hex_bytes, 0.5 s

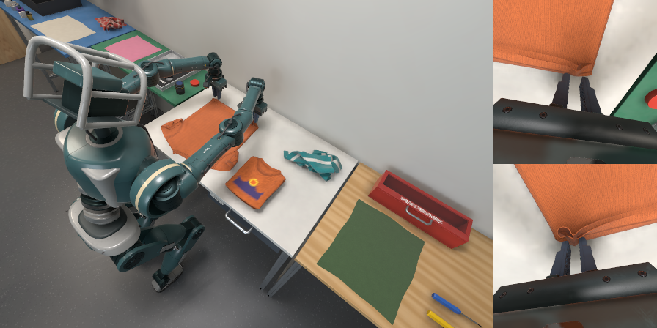R 118 847 929, 6 99 8, -76 -1 65, 16. L -78 845 1089, 7 99 9, -77 -1 64, 18. Base. Camera 1690, 7 80 60, 100 -9 0

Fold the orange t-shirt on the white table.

7387FF7F080875A803A2F7287F87ED80B763811A1D800800800
